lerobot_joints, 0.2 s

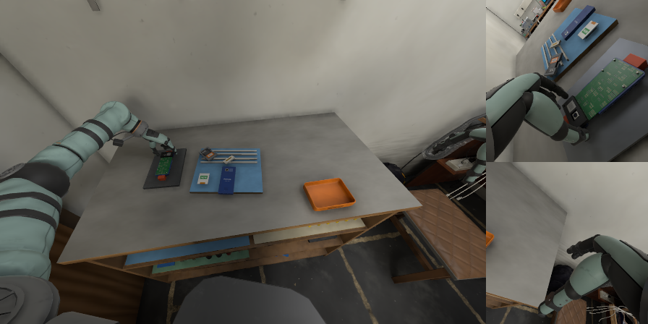R joints 56 113 -47 114 -102 58 -167, 460 -428 217, 0 0 -100, 100 0 0, 81, tips 13 -10 103, 18 89 104, 3 90 105. L joints 57 62 -42 53 141 -96 -53, 558 400 38, -1 0 -100, -24 97 0, 40, tips 13 -4 104, 13 -75 105, 6 -37 62. Torso joints 237. Base. Head 8 41. Camera 145 12 509, 65 11 -75, 15 -99 -2
{"right_j1.pos": 56.2, "right_j2.pos": 113.2, "right_j3.pos": -47.3, "right_j4.pos": 114.5, "right_j5.pos": -102.1, "right_j6.pos": 57.8, "right_j7.pos": -167.1, "right_grip.pos": 100, "right_thumb_x.pos": 12.6, "right_thumb_y.pos": -10.3, "right_thumb_z.pos": 103.3, "right_index_x.pos": 17.8, "right_index_y.pos": 89.0, "right_index_z.pos": 104.3, "right_middle_x.pos": 3.4, "right_middle_y.pos": 89.6, "right_middle_z.pos": 105.3, "left_j1.pos": 57.0, "left_j2.pos": 62.5, "left_j3.pos": -41.9, "left_j4.pos": 53.0, "left_j5.pos": 141.4, "left_j6.pos": -96.3, "left_j7.pos": -53.2, "left_grip.pos": 49, "left_thumb_x.pos": 12.6, "left_thumb_y.pos": -3.6, "left_thumb_z.pos": 104.4, "left_index_x.pos": 12.7, "left_index_y.pos": -75.2, "left_index_z.pos": 105.4, "left_middle_x.pos": 5.6, "left_middle_y.pos": -36.9, "left_middle_z.pos": 62.1, "t1.pos": 237.0, "forward.pos": 0.0, "left.pos": 0.0, "turn_left.pos": 0.0, "pan.pos": 8.5, "tilt.pos": 41.1}

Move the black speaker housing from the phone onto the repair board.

{"right_j1.pos": 56.2, "right_j2.pos": 113.3, "right_j3.pos": -47.3, "right_j4.pos": 114.5, "right_j5.pos": -102.1, "right_j6.pos": 57.8, "right_j7.pos": -167.1, "right_grip.pos": 100, "right_thumb_x.pos": 12.6, "right_thumb_y.pos": -10.3, "right_thumb_z.pos": 103.3, "right_index_x.pos": 17.8, "right_index_y.pos": 89.0, "right_index_z.pos": 104.3, "right_middle_x.pos": 3.4, "right_middle_y.pos": 89.6, "right_middle_z.pos": 105.3, "left_j1.pos": 56.8, "left_j2.pos": 62.2, "left_j3.pos": -41.8, "left_j4.pos": 52.5, "left_j5.pos": 141.1, "left_j6.pos": -96.2, "left_j7.pos": -53.7, "left_grip.pos": 50, "left_thumb_x.pos": 12.7, "left_thumb_y.pos": -3.3, "left_thumb_z.pos": 104.4, "left_index_x.pos": 12.7, "left_index_y.pos": -75.4, "left_index_z.pos": 105.4, "left_middle_x.pos": 5.6, "left_middle_y.pos": -36.8, "left_middle_z.pos": 61.4, "t1.pos": 237.0, "forward.pos": 0.0, "left.pos": -0.1, "turn_left.pos": 0.0, "pan.pos": 8.4, "tilt.pos": 41.1}
